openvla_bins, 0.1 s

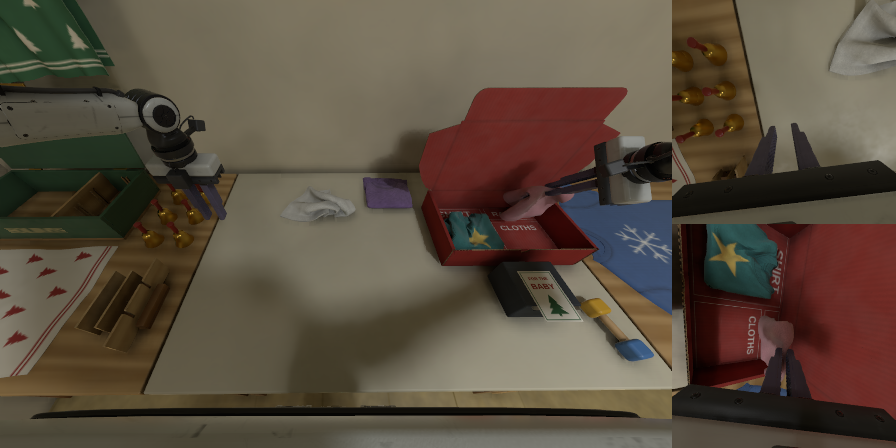R 571 -91 588, 1 9 100, 1 -100 9, 8. L -315 -27 582, -1 64 77, 100 1 0, 28. Base. Head 0 50. Camera 552, 0 -64 -77

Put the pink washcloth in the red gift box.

128 132 133 129 128 128 11 128 128 128 128 128 128 55 128 128 128 128 128
